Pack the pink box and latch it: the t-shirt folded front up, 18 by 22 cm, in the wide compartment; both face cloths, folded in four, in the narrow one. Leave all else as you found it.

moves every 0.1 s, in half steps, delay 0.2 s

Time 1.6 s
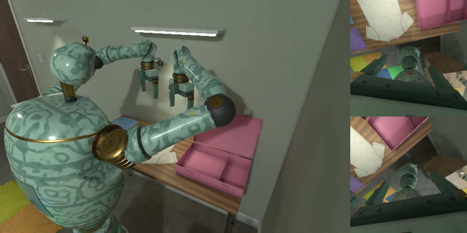C528 R509590433500600501559500419110e530559369 L468586476499600503556503417110e401549493

hold
R498500499 L498500499 E508510
E528535
E552566
L500498500 E569587
E570589
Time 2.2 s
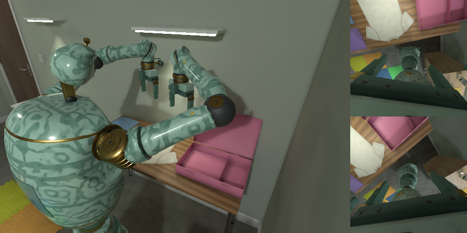C528 R509590433500600501559500419110e530559369 L468587476499600503556503417110e401549493

E554568
hold
hold
hold
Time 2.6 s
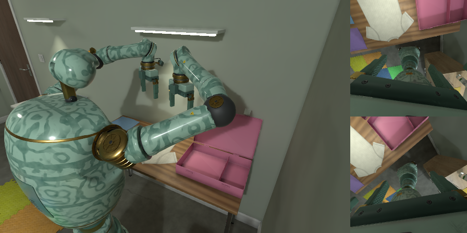C528 R509590433500600500559500419110e530559369 L468586476499600503556503417110e401549493

hold
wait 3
R500502500 L499504498
R500514500e500510500 L500514500e501516504
R500530500e503524500 L500530503e503532508
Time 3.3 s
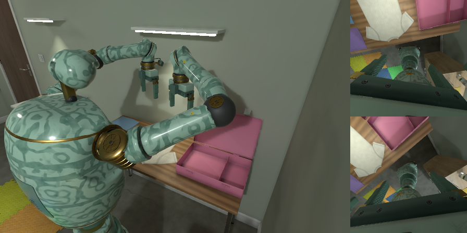C528 R509590433500600500559500419110e530559369 L468586476499600503556503417110e401549493

R501542502e504536502 L500542503e504542512
R501550502e507542502 L501550502e505548514
R500546500e507544502 L500546500e505548514
R500540500e506542505 L499542498498500501500e507548512
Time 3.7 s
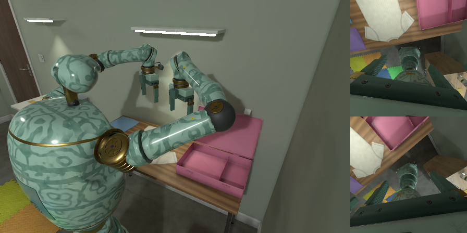C528 R509596433500600500559500419110e531564369 L468593477499600503556503417110e401555495

R499538498e506540505 L499540498e507546512
R499538498498500501500e506540505 L500538500e508546514
R500536500e506538505 L500536500e508548514
R500538500500500500500e508542504 L499540498e506546515
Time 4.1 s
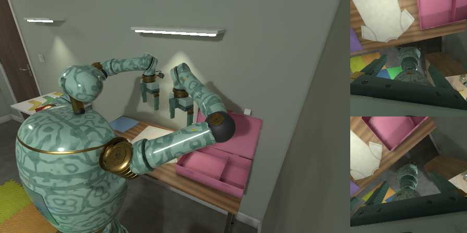C528 R509606433500600500559500419110e532574369 L468603477498600502556503417110e403566498

R497536500e508540504 L499536498e503534510
R497532500e507536502 L501532502e498524507
R498530497e507536502 L502536503e500528507
R498522497500500500500e505534504 L504530505e503530508
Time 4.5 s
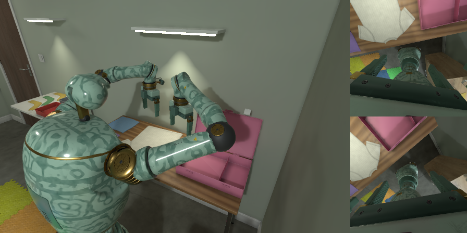C528 R509615434500600500559500419110e534583371 L469612477498600502556503417110e404576501

R498508497 L502514503
hold
hold
hold
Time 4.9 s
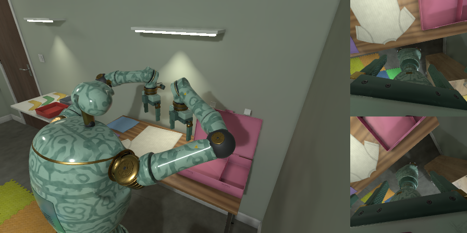C528 R509620433500600500559500419110e535589371 L470618478498600502556503417110e405581502

hold
hold
B502501500
L497500500 B504502500
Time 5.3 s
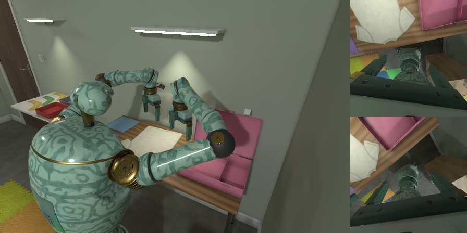C528 R509619433500600500559500419110e535589371 L469618478498600502556503417110e405581502

B507504500
B511505501
B514507501
B516508500
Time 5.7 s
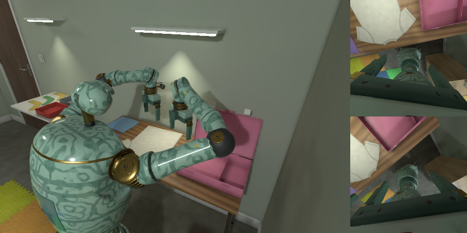C528 R509619435500600500559500419110e535589373 L469618480498600503556503417110e405581504

B518509500
B521511501
B522512501
B523512501
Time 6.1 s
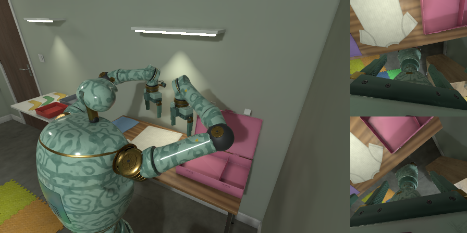C528 R510619443500600500559500419110e537589381 L471618488498600503556503417110e406581512

B525512501
B525512501
B525513501
B525513500
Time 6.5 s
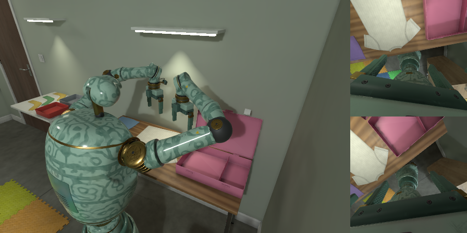C528 R512619455500600500559500419110e539589393 L472618499498600503556503417110e408581523

B524512500
B523511501
B521510501
B519510501
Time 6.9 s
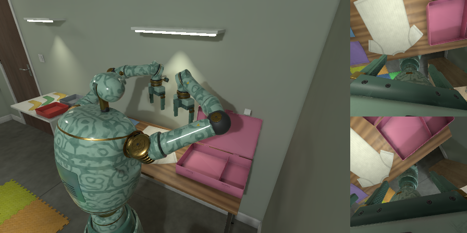C528 R514619467500600500559500419110e541589405 L474618512498600502556503417110e410581535

R499498498502500499500 B517509501
B514507500
B511505500
B507504500
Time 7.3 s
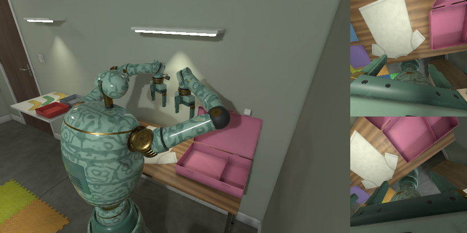C528 R516619477500600500560500420110e543589415 L476618521498600502557503418110e411581545

B504502500
hold
hold
R495518504502496499494 L510518513503498498494
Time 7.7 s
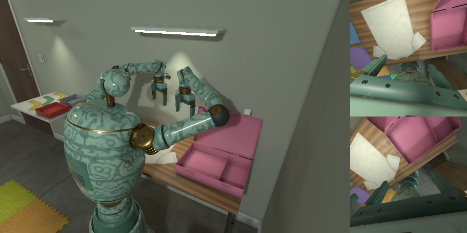C528 R517619481500600501559500420110e544589419 L477618525498600502556503418110e412581549

R490538513503492500484 L521540532508496494484
R485558521503488500500 L531560549511496492500
R484570522504486499490 L538572559513494488490
R481576521507484500500 L541578562515492486500
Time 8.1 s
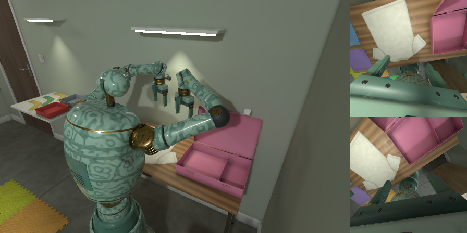C528 R516623482500600502562501422094e545591420 L479622528500600505558504419094e413584550

R480576520507484500490 L541578562518494487490
R481574521507484500500 L542578561518494487500e515572516
R481574521506484501490 L545578561516494485490
R481574524504484499500 L545576561516492485500
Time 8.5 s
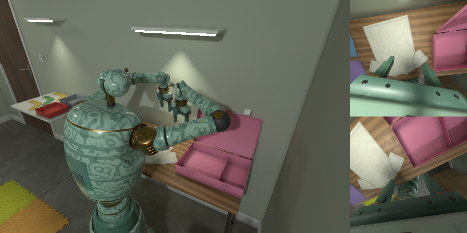C528 R512640487501600506571503429074e547599424 L488639542508598516562508422074e415597555

R479574523506482498489 L542576561516492485490
R479576523507484500500 L542576561516494485500
R478576524507484500490 L544576562516494485490
R481576524507484500500 L544576562516494485500
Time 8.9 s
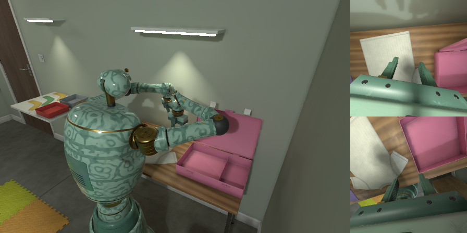C528 R508657493500600509579505439053e549607430 L497656555516595528568511427054e419612557

R482574523507484500491 L542576563518494487491
R483574520506484498500 L541576559518494487500
R486576518504486499495 L538576554515494486495
R496578511504488499500 L531578545512496489500
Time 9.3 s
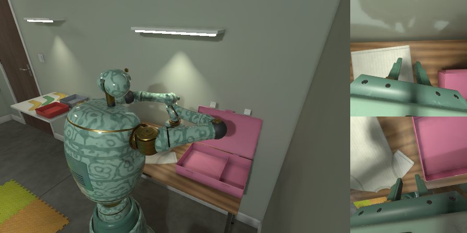C528 R503674499499599514586508450034e549616436 L506674569522589540572513432035e423625554

R505580504504492499500 L521580532510498490500
R515576496 L512576516
R521572492502498499500 L504572505503500498500
R521560492 L502558499
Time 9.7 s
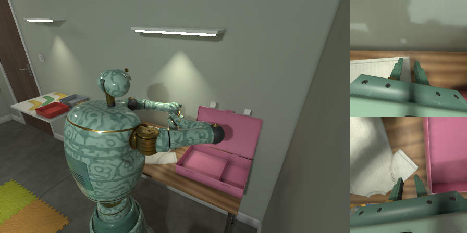C528 R502692501498599516590509458029e548625439 L513692579527583548575513436030e427636548

R517544492 L500542500e510516483
R508522494 L500522500
hold
hold
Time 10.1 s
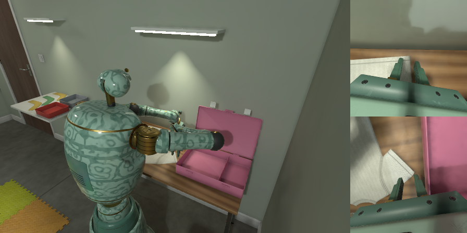C528 R506705500498599517591509459029e548632436 L514705579527583549576513436030e430643544

L499498498
hold
hold
hold
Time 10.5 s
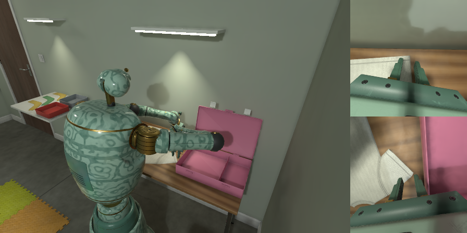C528 R506706500498599517591508459029e548632435 L514706579528582549576513436030e430643543

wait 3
R498518501 L498516501
R500538503 L498534504500498500500
R501544504 L498540504
R502542503 L498536504
R501534502 L498530501
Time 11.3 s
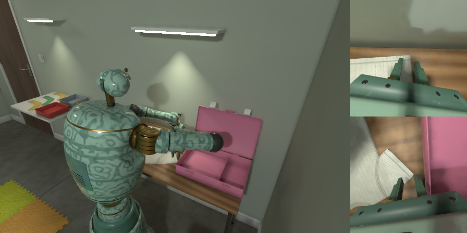C528 R506710500498599517591508459029e547634436 L513710580527583549576513436030e431645541

R500524500 L498522501
R499510498 L499512498
R500506500500500500492 L497514500500500500490
R497506500 L497514502498500501490
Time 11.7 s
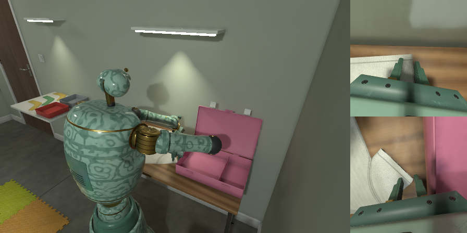C528 R506718501499599517591508459029e546639437 L513716581527582550576513437030e433648537

R490506503500498503489 L492514506500500503490
R488506504 L489514508
R488506507500500503493 L486514511500498503494
R485506506 L484514512
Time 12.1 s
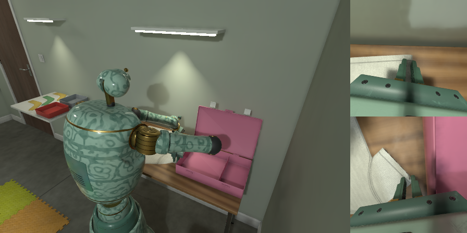C528 R506718500499599517591508459015e546639438 L514716580528582550576513436013e433648537

R491506504501500502495 L487514510498500501495
R494506502 L489514508
R495504504 L490512507
R489492506 L484500509
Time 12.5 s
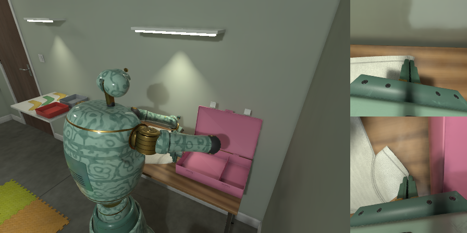C528 R504718501498598517591509460002e546639439 L512716582528582550576512436002e431648540

R482476509 L477484512
R478466511 L475470513
R480466507 L479466508e475476533
R488478504 L488476504
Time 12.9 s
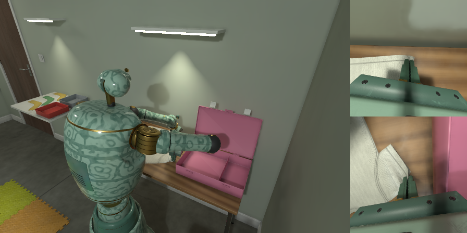C528 R502715503498598517591509460002e546638441 L509715583528582550576513436001e427648544

hold
hold
hold
hold
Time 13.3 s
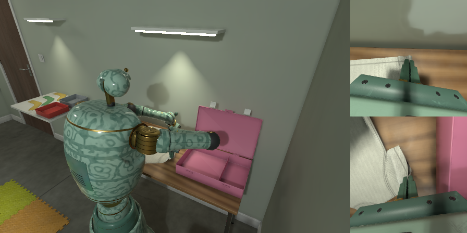C528 R499711504498598517591509460002e545636443 L506710585528582550576513436001e423644549

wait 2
R486484505 L498496501500498500500
R471464511502500503500 L495492504500496500500
R456446518504500505500 L492490503499494498500
R447438522502500506500 L491490502498492497500
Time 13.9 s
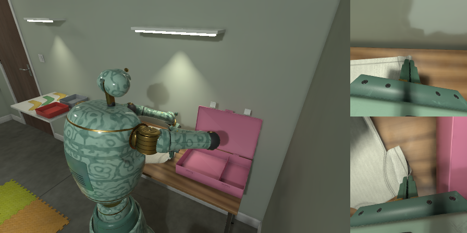C528 R498710504498598517591509460002e545636444 L506710585527582550576513437001e423644549

R439440528502500506500 L486488505498490497500
R430448530503500508500 L482488509499490498500
R425464533506500508500 L477490512499490498500
R420478537506500508500 L474492512498492497500
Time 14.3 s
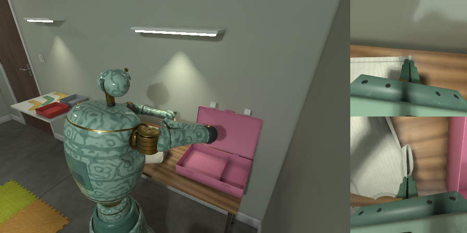C528 R487697509494598520591514460002e543631452 L504708586526583550580511441001e422643551

R419490538505500506500 L470496513498492497500
R416500538505500506500e452526560 L470498513500490497500
R417510536506500508500 L470502513499490498500
R420518537506500508500 L470506513499490498500
